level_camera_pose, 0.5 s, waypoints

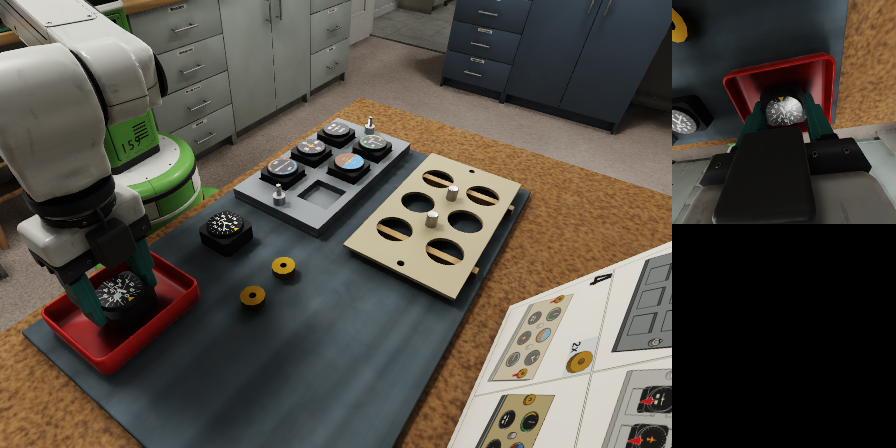R -227 376 303, 0 100 0, -56 0 -83, 53. Camera 421, 2 66 75, 100 -4 0
R443594326500600500444500417053

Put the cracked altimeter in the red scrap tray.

R443595326500600500445500417047
